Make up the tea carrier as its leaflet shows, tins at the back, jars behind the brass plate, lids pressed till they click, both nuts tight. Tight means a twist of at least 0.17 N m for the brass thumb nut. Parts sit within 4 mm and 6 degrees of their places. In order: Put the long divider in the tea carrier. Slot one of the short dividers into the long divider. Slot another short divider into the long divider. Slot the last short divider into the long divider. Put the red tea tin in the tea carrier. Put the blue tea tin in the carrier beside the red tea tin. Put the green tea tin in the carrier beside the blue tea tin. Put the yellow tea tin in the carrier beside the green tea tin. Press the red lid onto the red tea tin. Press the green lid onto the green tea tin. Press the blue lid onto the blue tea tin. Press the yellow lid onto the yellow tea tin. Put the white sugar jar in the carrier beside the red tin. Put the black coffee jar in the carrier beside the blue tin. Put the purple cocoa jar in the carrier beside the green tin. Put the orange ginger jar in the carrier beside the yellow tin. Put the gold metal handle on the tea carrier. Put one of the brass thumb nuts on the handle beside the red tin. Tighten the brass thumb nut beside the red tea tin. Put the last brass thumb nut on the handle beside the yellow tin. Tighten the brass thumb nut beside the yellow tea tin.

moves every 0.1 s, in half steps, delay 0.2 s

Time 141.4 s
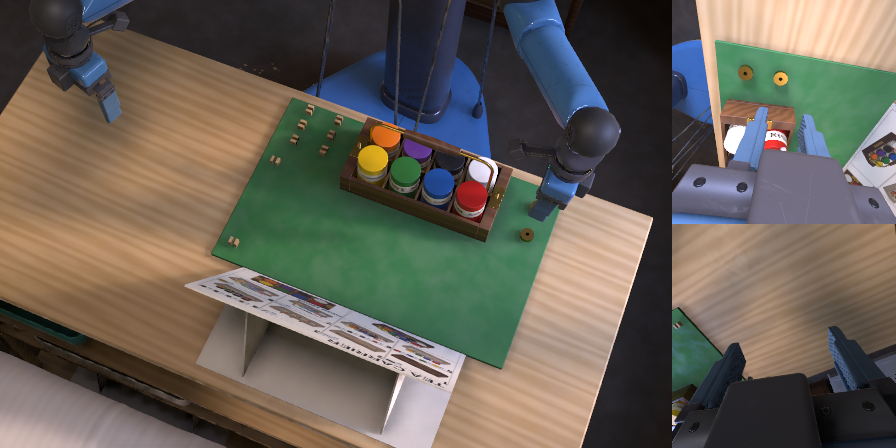C565 R396849471500600500424500564094e443808532 L585873432485599499462493408036e575825510

L500564500504502501500
L500540500502500499500
L500518500
L498504501500500500500
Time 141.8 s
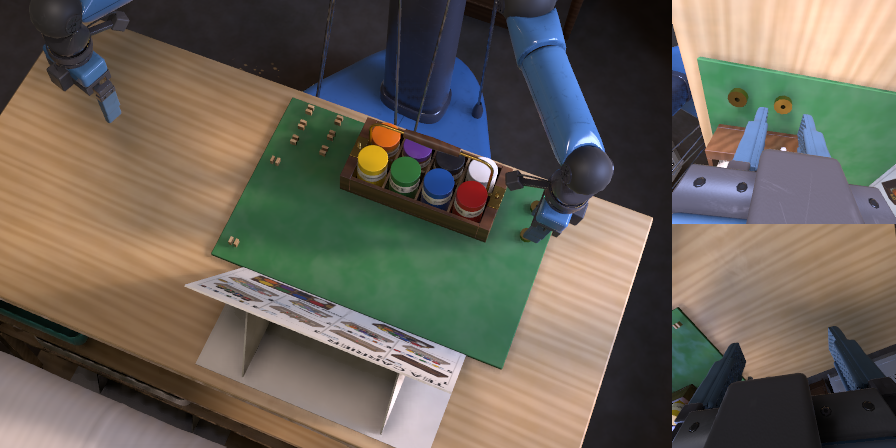C565 R396849471500600500424500564094e443808532 L585891432484598506461499408036e576824506

hold
hold
L502516501
L504532501
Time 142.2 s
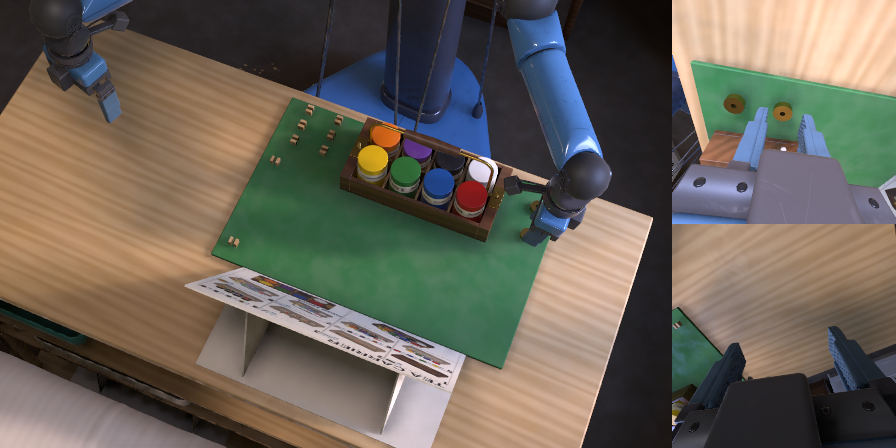C565 R396849471500600500424500564094e443808532 L585893432484599506461500408036e576824505

L502536499
L500530500
L501516502
L500504500
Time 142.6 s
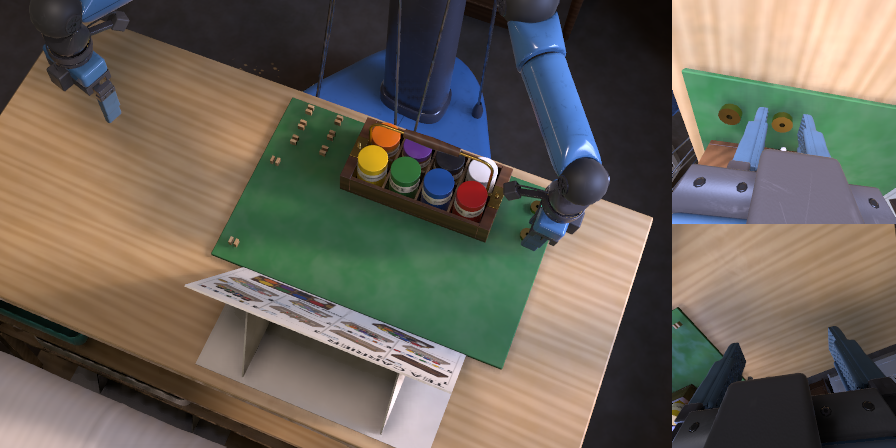C565 R396849471500600500424500564094e443808532 L586899432484599506461500408036e576823504

hold
L500498500500500500481
hold
hold
hold
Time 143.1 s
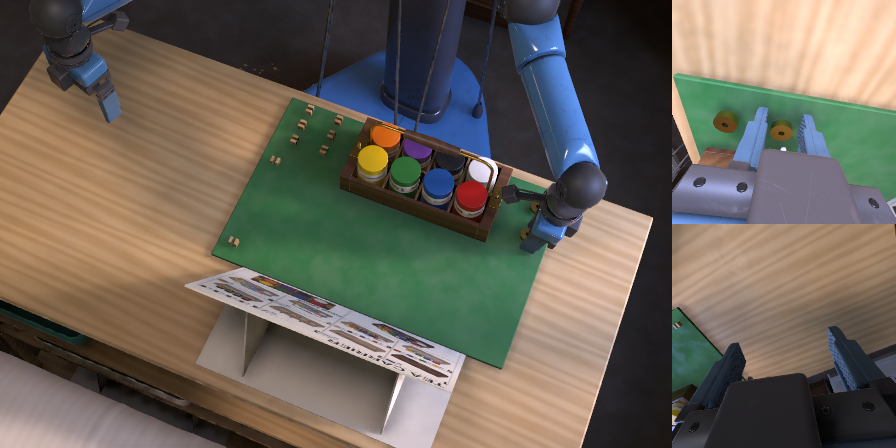C565 R396849471500600500424500564094e443808532 L586901432484599506461500408036e577823503

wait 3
L501500502500500500491
hold
L500500500
hold
